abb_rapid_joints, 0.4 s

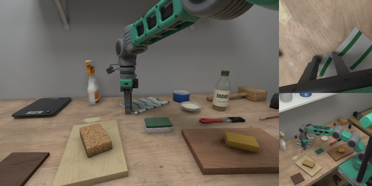R joints -26 49 17 45 0 69 -56, 630 281 895, 0 0 -100, 99 -13 0, 38. Torso joints 530. Camera 47 280 1150, 95 -8 -30, -9 -100 -1
MoveAbsJ [-26.2,48.6,17.1,44.9,-0.1,69.3,-56.4], vmax, fine, tool0;
g_MoveTo 38.1;
Set_torso [530.0];

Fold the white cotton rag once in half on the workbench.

MoveAbsJ [-26.2,48.8,17.1,44.8,0.1,69.2,-57.0], vmax, fine, tool0;
g_MoveTo 36.1;
